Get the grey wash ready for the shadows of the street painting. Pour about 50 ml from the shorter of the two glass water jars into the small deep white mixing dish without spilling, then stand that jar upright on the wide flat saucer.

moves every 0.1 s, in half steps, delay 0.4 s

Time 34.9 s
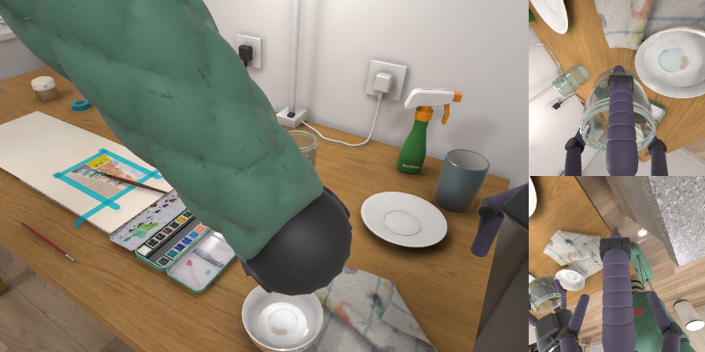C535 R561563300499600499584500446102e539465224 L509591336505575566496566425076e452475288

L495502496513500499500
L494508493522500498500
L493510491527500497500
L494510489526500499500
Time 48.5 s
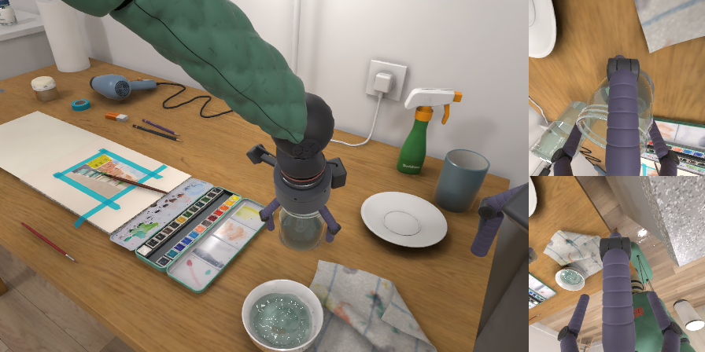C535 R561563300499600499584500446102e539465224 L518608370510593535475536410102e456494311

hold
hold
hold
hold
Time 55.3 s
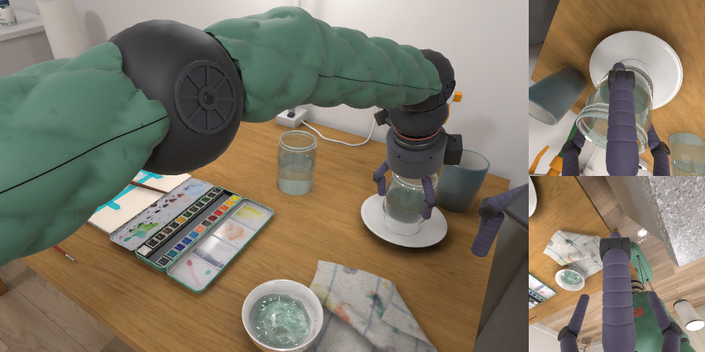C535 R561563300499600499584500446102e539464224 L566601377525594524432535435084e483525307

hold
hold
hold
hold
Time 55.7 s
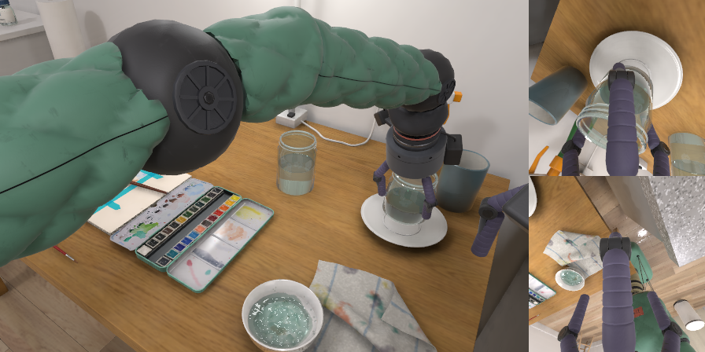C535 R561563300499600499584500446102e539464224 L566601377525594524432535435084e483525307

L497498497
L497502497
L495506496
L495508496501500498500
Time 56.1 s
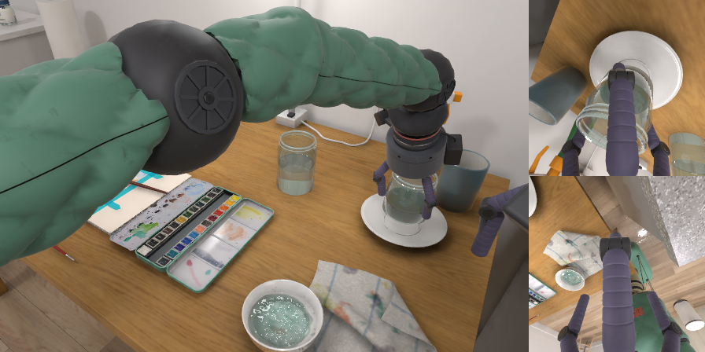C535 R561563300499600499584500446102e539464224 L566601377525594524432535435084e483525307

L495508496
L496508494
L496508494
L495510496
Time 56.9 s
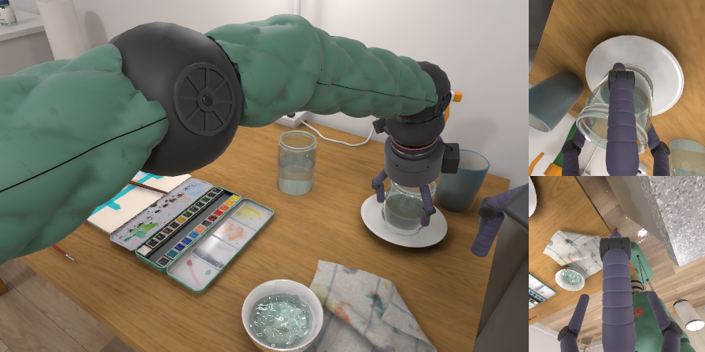C535 R561563300499600499584500446102e539464224 L566604376526594524432535435084e483526308

L496510499
L497494497
hold
hold
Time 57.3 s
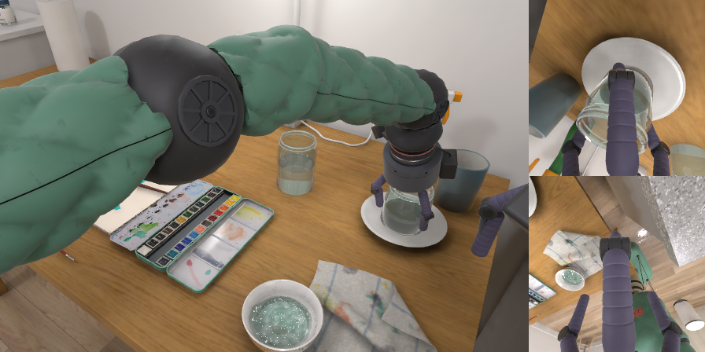C535 R561563300499600499584500446102e539464224 L566607376526594524432535435084e483528308

hold
hold
hold
L496496499500500500518
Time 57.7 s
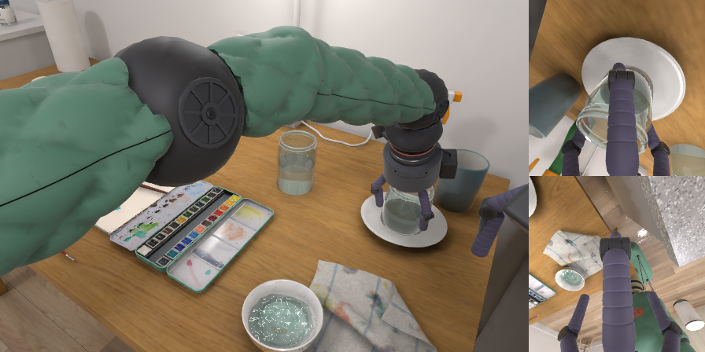C535 R561563300499600499584500446102e539465224 L566607376526594524432535435084e483527308

hold
hold
hold
hold
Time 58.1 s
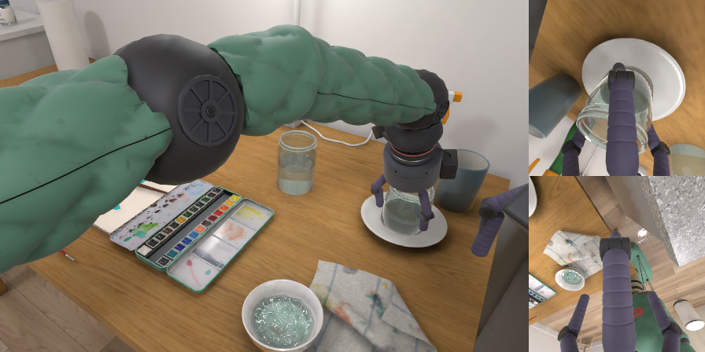C535 R561563300499600499584500446102e539464224 L566607376525594524432535435084e483527307

hold
hold
L497492497
L495482496
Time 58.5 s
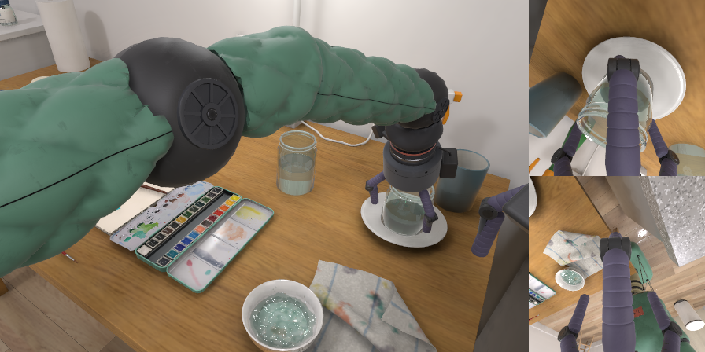C535 R561563300499600499584500446102e539464224 L566606376525594524432535435102e483528307

L496462499
L496440499
L496418499
L494398498
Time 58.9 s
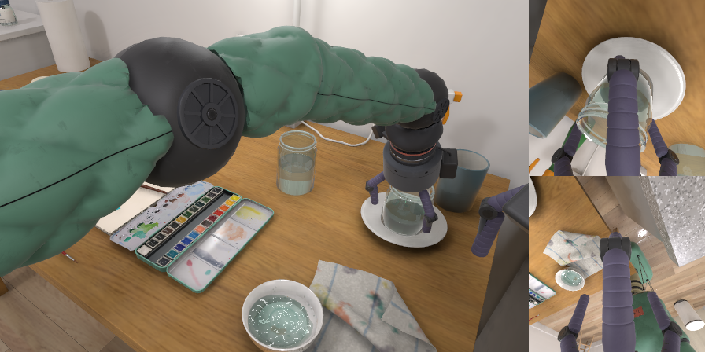C535 R561563300499600499584500446102e539464224 L566605376525594524432535435102e483527307

L487388489
L475388476
L462402464
L454424457
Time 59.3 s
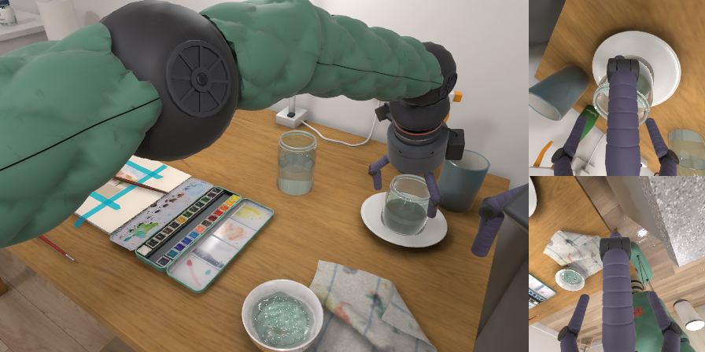C535 R561563300499600499584500446102e539464224 L566594376526594524432535435102e482520307

L458448458
L467468468
L477482481
hold
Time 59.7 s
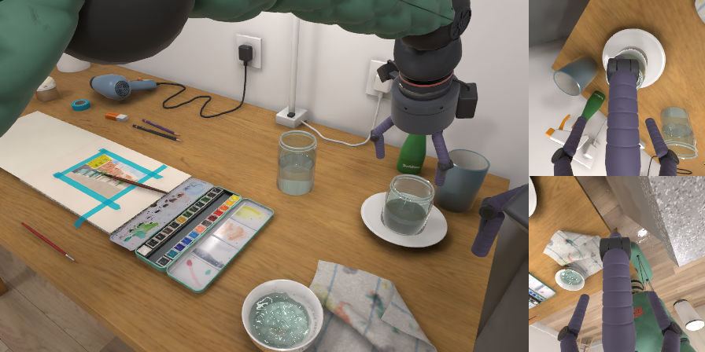C535 R561563300499600499584500446102e539464224 L561577372526593525432536435102e475500305

hold
hold
hold
hold
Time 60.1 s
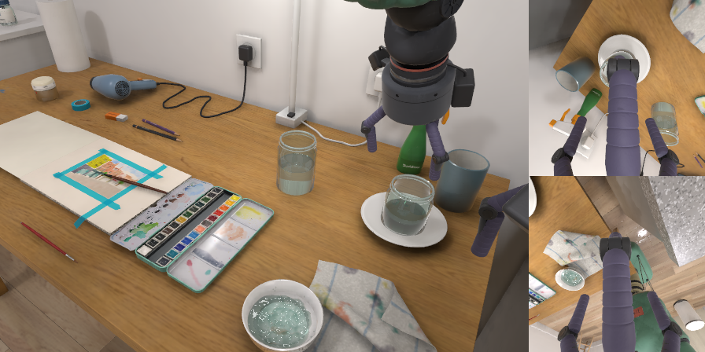C535 R561563300499600499584500446102e539465224 L556573367526594524432535435102e470492304

L498496499
L500496500
hold
hold
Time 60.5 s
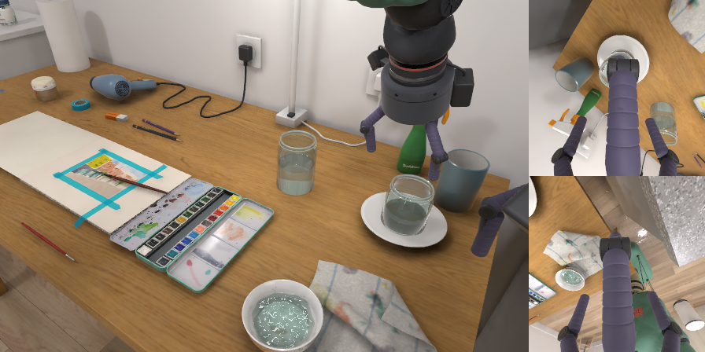C535 R561563300499600499584500446102e539464224 L556573367525594524432535435102e470492304

hold
hold
hold
hold
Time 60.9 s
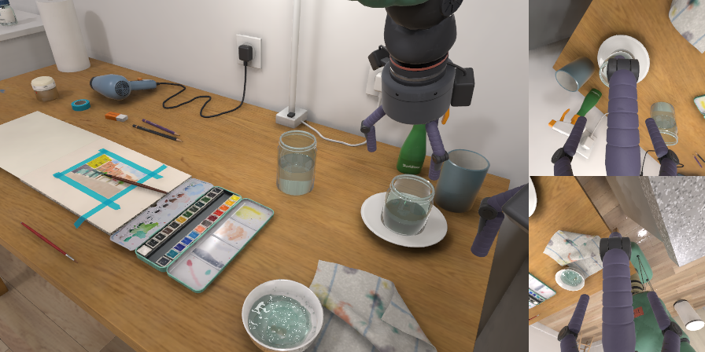C535 R561563300499600499584500446102e539464224 L557573367525594524432535435102e470492304

hold
hold
hold
hold
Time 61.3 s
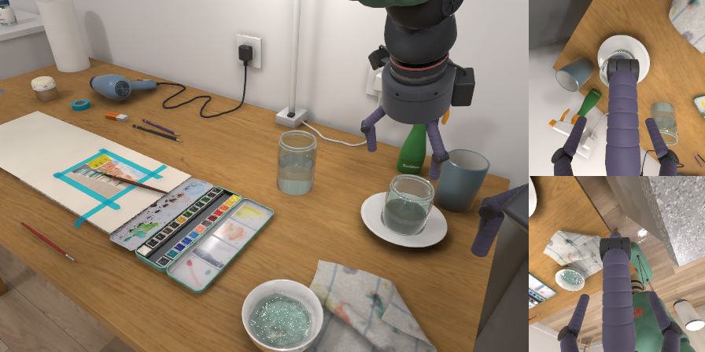C535 R561563300499600499584500446102e539464224 L557573367525594524432535435102e471492304

hold
hold
hold
hold
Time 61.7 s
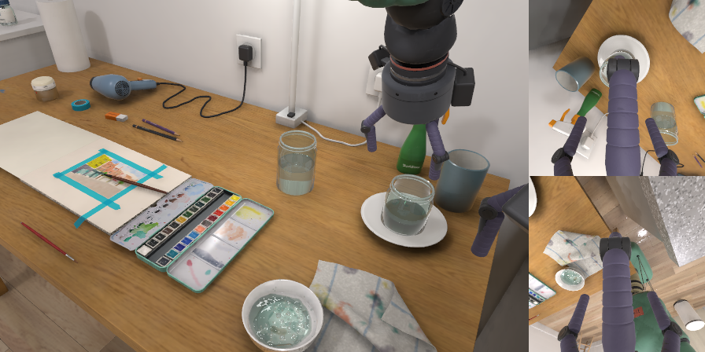C535 R561563300499600499584500446102e539464224 L557573367525594524432535435102e471492304

hold
hold
hold
hold
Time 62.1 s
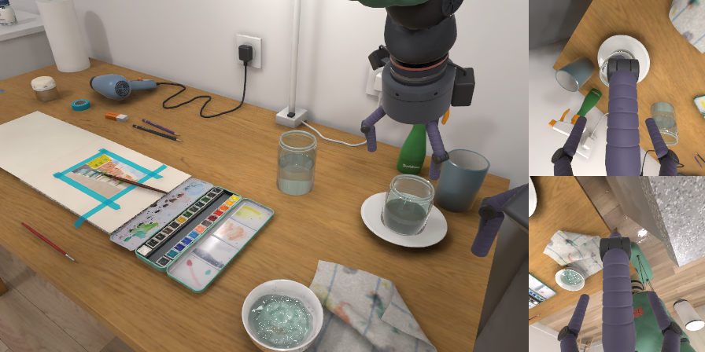C535 R561563300499600499584500446102e539464224 L557573367525594524432535435102e471492304

hold
hold
hold
hold
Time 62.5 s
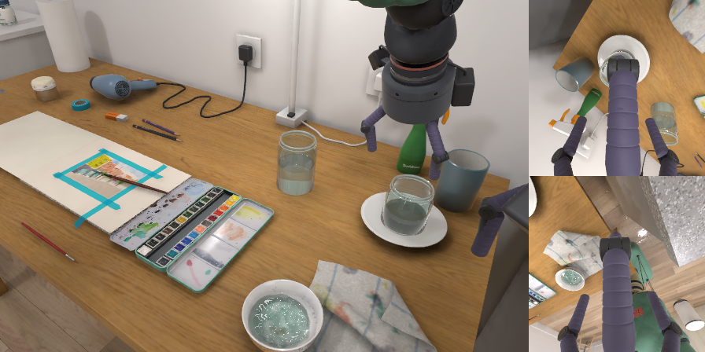C535 R561563300499600499584500446102e539464224 L557573367525594524432535435102e471492304

hold
hold
hold
hold
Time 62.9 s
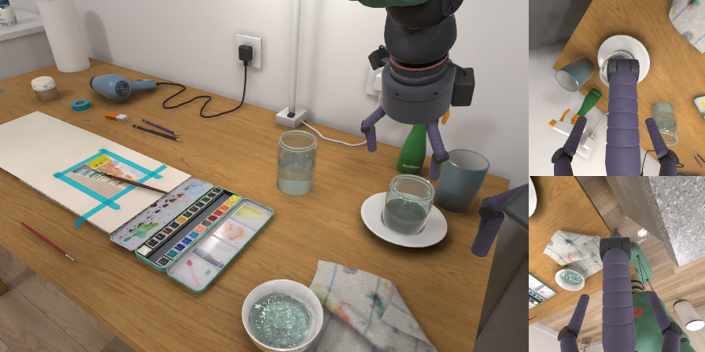C535 R561563300499600499584500446102e539464224 L557573368525594524432535435102e471492304

hold
hold
hold
hold
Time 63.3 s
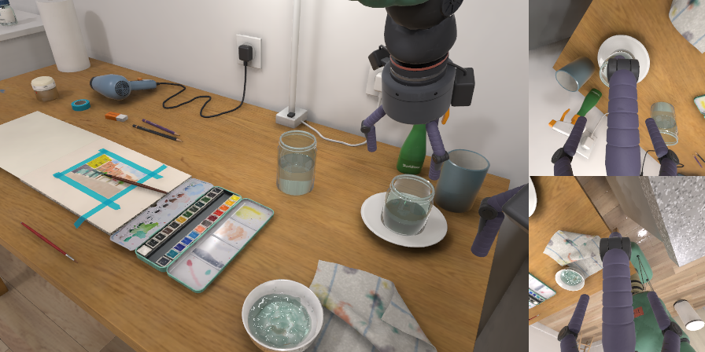C535 R561563300499600499584500446102e539464224 L557573368525594524432535435102e471492304

hold
hold
hold
hold
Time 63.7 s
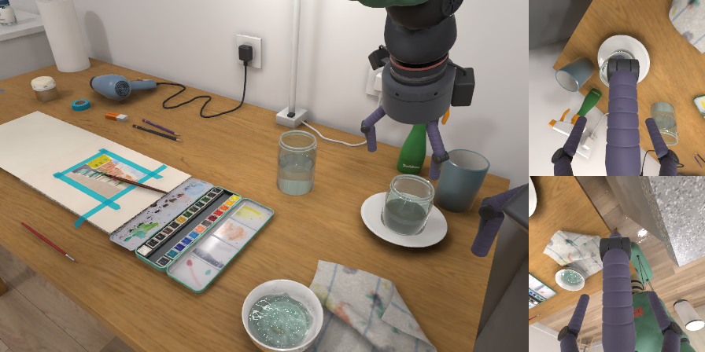C535 R561563300499600499584500446102e539464224 L557573367525594524432535435102e471492304

hold
hold
hold
hold
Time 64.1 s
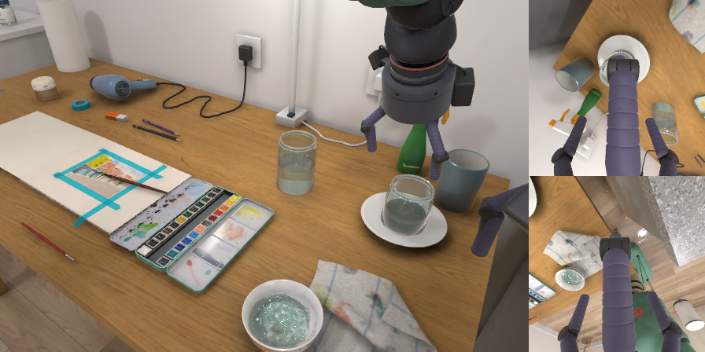C535 R561563300499600499584500446102e539464224 L557573367525594524432535435102e471492304

hold
hold
hold
hold
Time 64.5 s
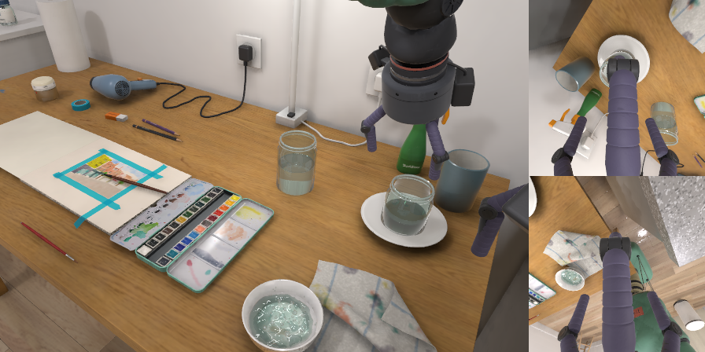C535 R561563300499600499584500446102e539464224 L557573367525594524432535435102e471492304

hold
hold
hold
hold
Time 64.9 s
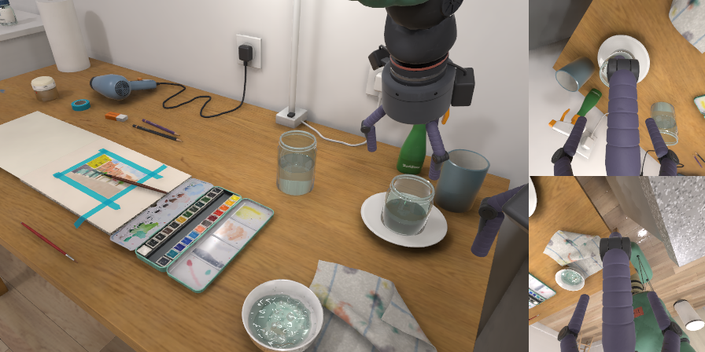C535 R561563300499600499584500446102e539464224 L557573367525594524432535435102e471492304

hold
hold
hold
hold
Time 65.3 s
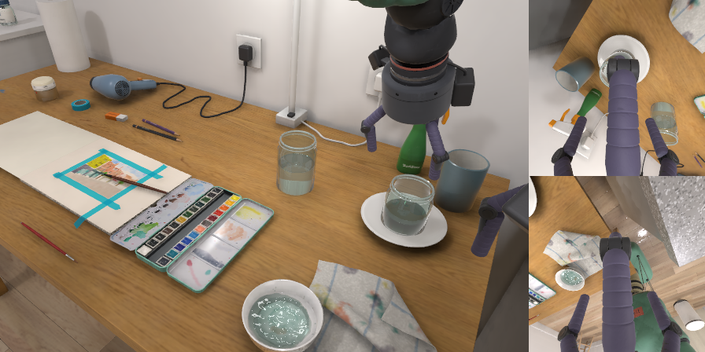C535 R561563300499600499584500446102e539464224 L557573368525594524432535435102e471492304

done
